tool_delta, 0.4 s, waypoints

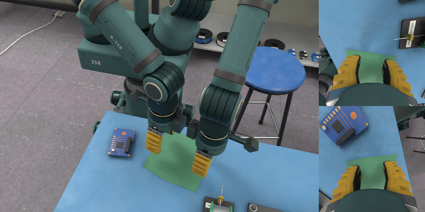R 12 602 449, -1 100 0, 51 0 86, 50. L 122 601 386, 0 100 0, -51 0 -86, 50. Camera 648, 1 73 68, 100 -1 0

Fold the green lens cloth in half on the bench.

R501497535500500498499 L499500535500500498499
